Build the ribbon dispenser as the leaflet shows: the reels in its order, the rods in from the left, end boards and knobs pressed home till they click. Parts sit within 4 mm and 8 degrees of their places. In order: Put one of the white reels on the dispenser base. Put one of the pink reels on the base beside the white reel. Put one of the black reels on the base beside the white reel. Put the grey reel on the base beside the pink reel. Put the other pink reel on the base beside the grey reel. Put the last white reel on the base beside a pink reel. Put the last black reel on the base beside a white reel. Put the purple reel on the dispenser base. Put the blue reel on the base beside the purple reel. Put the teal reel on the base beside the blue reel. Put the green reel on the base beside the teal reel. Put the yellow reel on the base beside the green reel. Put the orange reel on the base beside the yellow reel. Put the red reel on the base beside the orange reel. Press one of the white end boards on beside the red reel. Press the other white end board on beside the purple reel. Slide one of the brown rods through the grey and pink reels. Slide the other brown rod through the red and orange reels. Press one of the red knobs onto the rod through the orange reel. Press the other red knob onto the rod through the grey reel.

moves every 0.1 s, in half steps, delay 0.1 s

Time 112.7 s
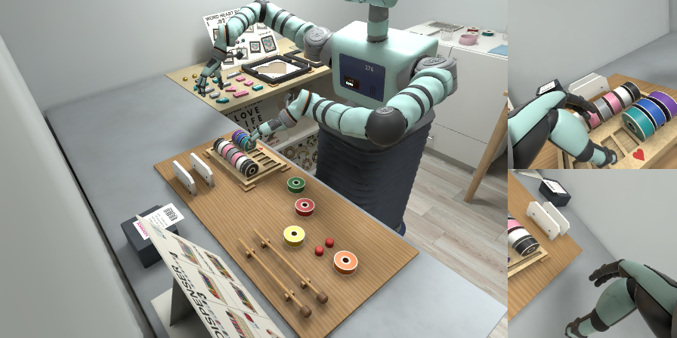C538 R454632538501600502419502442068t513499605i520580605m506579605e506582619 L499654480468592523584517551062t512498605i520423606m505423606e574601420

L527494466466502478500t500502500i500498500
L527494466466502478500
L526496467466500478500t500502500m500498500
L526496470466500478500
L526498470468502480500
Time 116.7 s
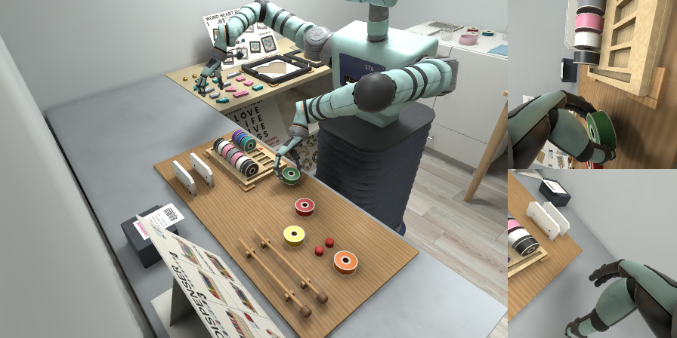C538 R454632538501600502419502442068t513499605i520580605m506579605e506582619 L518664453512588454592508539050t513493605i520430605m505430606e568588427

L479480529534498522500
L479482529531498522500
L479484529531498522500
L481486531534498522500
L482488529534498522500
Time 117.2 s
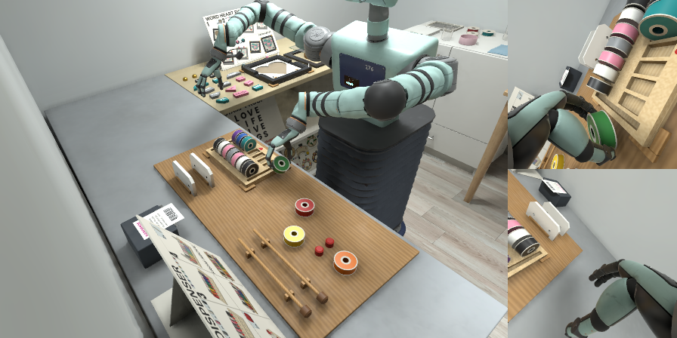C538 R454632538501600502419502442068t513499605i520580605m506579605e506582619 L512660462496598480589513543050t513493605i520430605m505430606e573591422

L480488528531498522500
L479490529531498522500
L478490531534496522500
L478490531534496522500
L481492531533498523500
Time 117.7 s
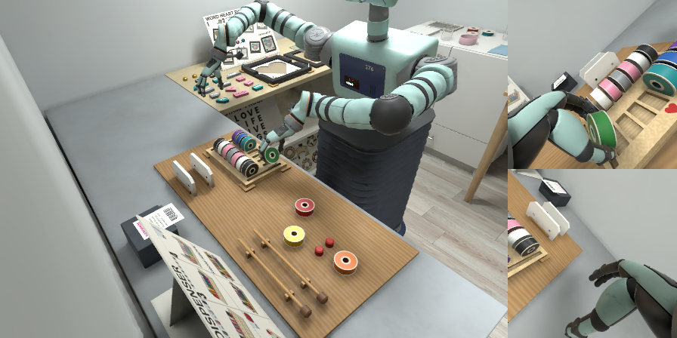C538 R454632538501600502419502442068t513499605i520580605m506579605e506582619 L505658471476597510585516551050t513493605i520430605m505430606e576599418

L481494531533498523500e508540493
L480496532534498522500
L478498534534498522500
L478500531531498522500
L480504532528498520500
